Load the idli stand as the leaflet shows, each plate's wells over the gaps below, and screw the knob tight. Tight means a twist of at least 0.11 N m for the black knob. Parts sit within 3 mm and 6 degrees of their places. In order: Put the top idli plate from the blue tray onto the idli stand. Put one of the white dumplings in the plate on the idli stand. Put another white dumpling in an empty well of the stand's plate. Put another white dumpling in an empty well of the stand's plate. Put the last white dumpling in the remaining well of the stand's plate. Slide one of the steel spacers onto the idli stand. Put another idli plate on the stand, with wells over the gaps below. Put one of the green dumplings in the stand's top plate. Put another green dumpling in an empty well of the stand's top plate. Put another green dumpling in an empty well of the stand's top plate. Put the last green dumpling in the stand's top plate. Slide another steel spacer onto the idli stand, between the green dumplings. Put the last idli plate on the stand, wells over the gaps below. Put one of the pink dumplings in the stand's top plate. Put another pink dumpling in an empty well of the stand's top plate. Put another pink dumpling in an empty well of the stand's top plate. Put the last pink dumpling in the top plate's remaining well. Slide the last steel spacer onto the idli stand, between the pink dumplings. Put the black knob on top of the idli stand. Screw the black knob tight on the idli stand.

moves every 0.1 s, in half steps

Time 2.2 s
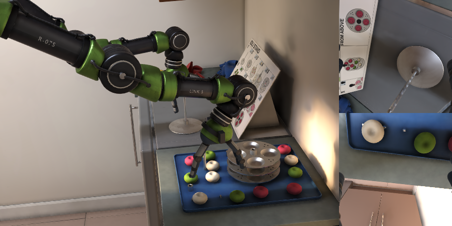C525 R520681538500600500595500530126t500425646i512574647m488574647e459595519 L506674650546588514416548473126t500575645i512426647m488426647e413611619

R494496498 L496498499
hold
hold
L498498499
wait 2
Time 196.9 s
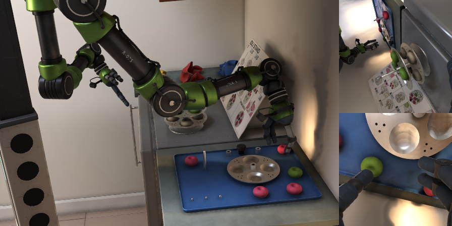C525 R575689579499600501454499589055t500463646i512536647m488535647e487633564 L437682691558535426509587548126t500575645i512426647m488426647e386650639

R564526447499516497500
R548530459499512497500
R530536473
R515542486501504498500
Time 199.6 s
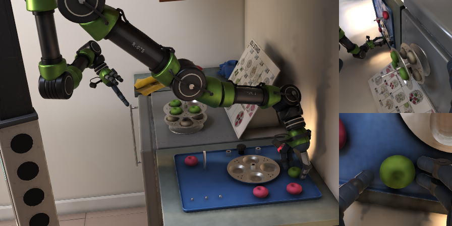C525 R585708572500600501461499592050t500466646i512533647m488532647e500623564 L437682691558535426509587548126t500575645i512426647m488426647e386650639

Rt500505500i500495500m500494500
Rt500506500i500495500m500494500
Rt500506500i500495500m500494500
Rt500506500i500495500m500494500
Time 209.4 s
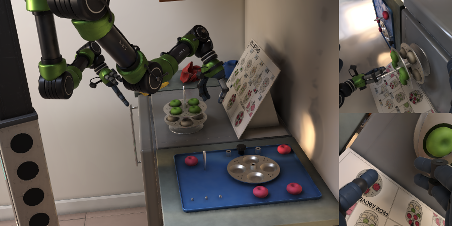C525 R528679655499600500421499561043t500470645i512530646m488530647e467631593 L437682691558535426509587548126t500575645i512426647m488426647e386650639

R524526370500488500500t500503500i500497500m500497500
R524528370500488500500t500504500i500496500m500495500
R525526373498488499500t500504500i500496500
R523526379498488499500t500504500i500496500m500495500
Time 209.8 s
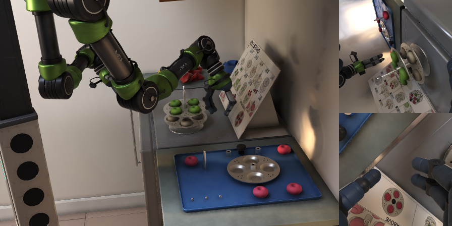C525 R532683635499600500417499555036t500474645i512527646m488526646e464640578 L437682691558535426509587548126t500575645i512426647m488426647e386650639

R519526390498488499500t500504500i500496500m500495500
R515530404500490500500t500504500i500496500m500495500
R512536417501492498500t500503500i500496500
R510542429501494498500t500503500i500496500
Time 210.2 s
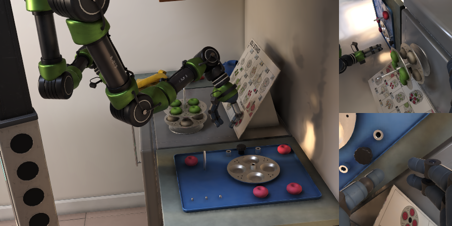C525 R535688620499600500414499550027t500478645i512523646m488520646e459644568 L437682691558535426509587548126t500575645i512426647m488426647e386650639

R508550440500494500500t500501500i500500501
R508556451t500503499i500498499m500497499
R507560465t500501500i500499500m500499500
R505558475t500503499i500497499m500497499
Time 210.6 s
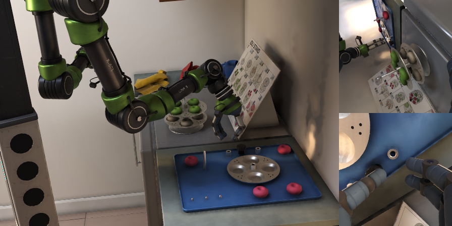C525 R536696611499600500412499548022t500480645i512520646m488518646e457646563 L437682691558535426509587548126t500575645i512426647m488426647e386650639

R502548485t500502500
R499536490t500499500i500501500m500500501
R500522493t500501500i500499500m500499500
Rt500498501i500500501m500502501
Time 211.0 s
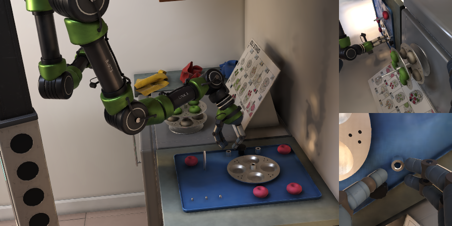C525 R537703610499600500412499548021t500481645i512520646m488518646e456646562 L437682691558535426509587548126t500575645i512426647m488426647e386650639

hold
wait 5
R497500501
hold
hold
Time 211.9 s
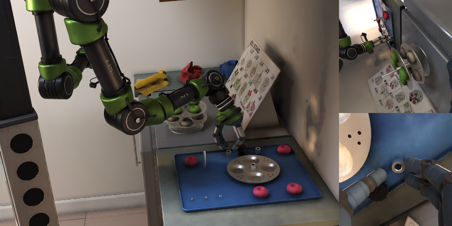C525 R537704609499600500412499548022t500480645i512519647m488519647e456646562 L437682691558535426509587548126t500575645i512426647m488426647e386650639

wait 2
R498500499
R498506499499500497500
R497510498
R497514498
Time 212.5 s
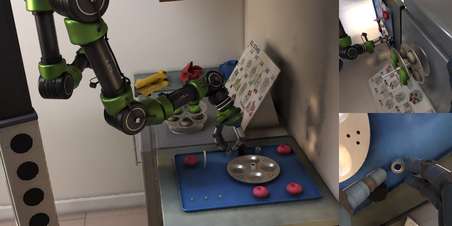C525 R537704610500600500412500548022t500480645i512519647m488519647e456646562 L437682691558535426509587548126t500575645i512426647m488426647e386650639

R497514498
R496516500
R497516498
R497516498
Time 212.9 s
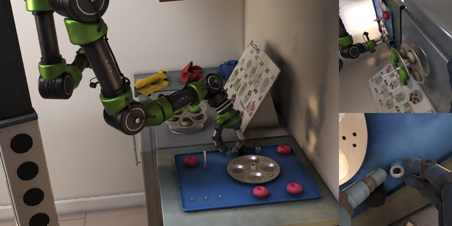C525 R536707610500600500412500548022t500480645i512519647m488519647e456646562 L437682691558535426509587548126t500575645i512426647m488426647e386650639

R498516499
hold
R498506499
hold
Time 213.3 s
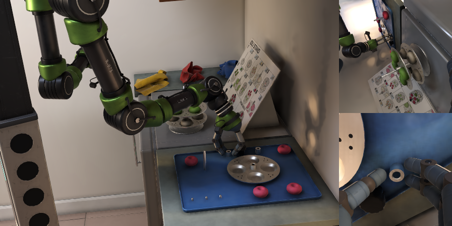C525 R536709610500600500412500548022t500480645i512519647m488519647e456646562 L437682691558535426509587548126t500575645i512426647m488426647e386650639

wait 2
Rt500502500i500497500m500497500
Rt500505500i500495500m500495500
Ri500495500m500495500
Rt500505500i500495500m500495500
